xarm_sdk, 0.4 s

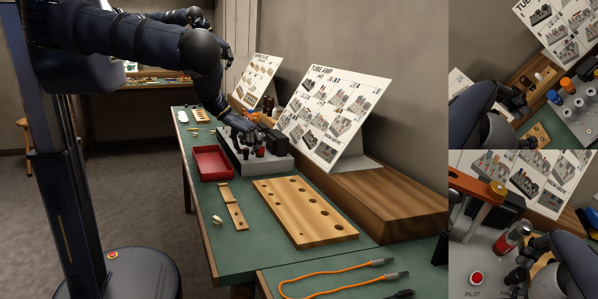R 525 -55 90, 11 -4 -99, 96 -27 11, 30, tips 15 25 124, 24 69 126, 6 69 125, -10 40 66, -21 39 59. L 460 330 317, 0 0 -100, -100 0 0, 31, tips 15 -24 124, 24 -69 125, 6 -70 125, -10 -40 66, -21 -39 59. Base. Camera 402 -915 450, 5 92 -38, 100 -6 0
right.set_servo_cartesian([525.0, -54.8, 90.3, 173.6, 0.3, 74.0])
right.set_gripper_position(261)
right.move_thumb(14.9, 24.6, 124.1)
right.move_index(23.6, 69.3, 125.5)
right.move_middle(6.0, 68.8, 124.8)
right.move_ring(-10.0, 40.3, 66.1)
right.move_little(-21.1, 39.1, 59.3)
left.set_servo_cartesian([459.6, 330.4, 316.6, -179.9, -0.3, -89.9])
left.set_gripper_position(272)
left.move_thumb(14.8, -23.9, 124.4)
left.move_index(23.9, -69.3, 125.2)
left.move_middle(6.3, -69.7, 125.2)
left.move_ring(-9.8, -39.9, 65.9)
left.move_little(-21.3, -39.0, 59.3)
base.move(0.0, 0.0, 0.0)

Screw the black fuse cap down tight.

right.set_servo_cartesian([524.6, -53.5, 90.7, 173.9, -0.1, 75.9])
right.set_gripper_position(156)
right.move_thumb(14.9, 29.5, 124.1)
right.move_index(23.6, 61.1, 125.5)
right.move_middle(6.0, 62.3, 124.8)
right.move_little(-21.6, 39.1, 59.4)
left.set_servo_cartesian([459.4, 330.3, 316.2, -179.9, -0.2, -89.8])
left.set_gripper_position(274)
left.move_thumb(14.7, -24.1, 124.3)
left.move_middle(6.0, -70.3, 125.0)
left.move_ring(-9.8, -39.8, 65.8)
left.move_little(-21.1, -39.0, 59.4)
